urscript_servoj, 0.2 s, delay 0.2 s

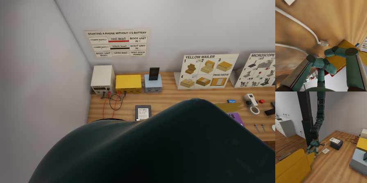R joints 103 7 74 0 -83 11, -32 -400 23, -25 -56 -79, -32 -72 61, 28, tips 0 29 105, 16 9 136, -16 9 137. Torso joints 784. Base. Head -42 62. Camera 78 -42 900, 35 -31 -88, -67 -74 0
servoj([1.8046, 0.1283, 1.2850, 0.0074, -1.4530, 0.1851])
rq_move(207)
set_thumb([0.000, 0.029, 0.105])
set_index([0.016, 0.009, 0.136])
set_middle([-0.016, 0.009, 0.137])
set_torso([0.784])
set_base([0.000, 0.000, 0.0000])
set_head([-0.7315, 1.0809])

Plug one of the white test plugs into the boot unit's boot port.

servoj([1.7988, 0.1387, 1.2254, 0.0066, -1.4034, 0.1557])
set_thumb([0.000, 0.028, 0.103])
set_index([0.015, 0.009, 0.136])
set_middle([-0.017, 0.010, 0.136])
set_base([0.000, 0.000, -0.0003])
set_head([-0.7290, 1.0807])
